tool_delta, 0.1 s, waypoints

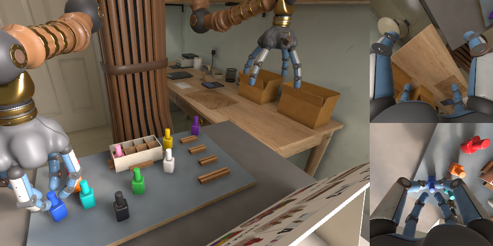R -281 350 312, 0 100 0, 98 0 18, 30, tips 0 -25 179, 25 0 179, 0 25 179, -25 0 179. L 334 227 792, 0 100 -1, -79 -1 -61, 195, tips 0 110 179, 110 0 179, 0 -110 179, -110 0 179. Camera 445, 1 49 87, 100 -2 0

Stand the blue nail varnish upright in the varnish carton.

R500500507500499500499t500500500i500500500m500499500r501500500 L501499501501499500500
